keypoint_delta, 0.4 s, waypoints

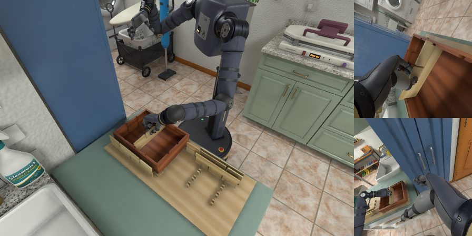R -181 404 1056, 36 54 -77, -93 13 -34, 96, tips 15 -12 123, 21 106 124, 4 106 125, -13 107 122, -28 104 102. L -119 711 618, -37 91 -20, 57 5 -82, 0, tips 17 -43 122, 21 -58 125, 3 -55 122, -10 -40 66, -21 -39 60. Base. Camera 809, 1 70 71, 100 -1 0

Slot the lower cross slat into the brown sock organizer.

R500500500 L500510500501499499501500499t502483493i500510496m501506497r500500500l500500501 B500500500
